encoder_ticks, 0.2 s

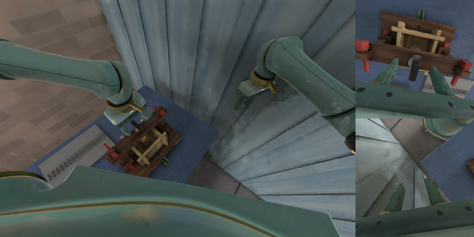R joints 69 38 -60 101 122 -135 71, 473 -199 232, 0 0 -100, -57 82 0, 45. L joints 104 54 -108 139 114 -94 171, 310 202 228, 0 0 -100, -85 52 0, 68. Torso joints 390. Base. Camera 118 12 613, 54 9 -84, 17 -99 0
2829,2477,1368,3199,3441,509,2861,45,3233,2667,815,3632,3344,973,3996,68,390,0,0,2048

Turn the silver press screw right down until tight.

2829,2477,1368,3199,3441,509,2861,45,3234,2667,815,3633,3345,973,3997,30,390,0,0,2048
